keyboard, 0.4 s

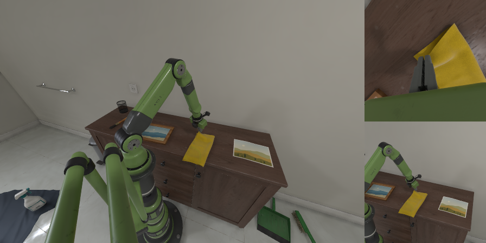R 132 557 674, 25 94 24, 69 0 -72, 2. Camera 604, 0 57 82, 100 0 0

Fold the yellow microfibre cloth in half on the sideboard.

> a1 f1 w2 x2
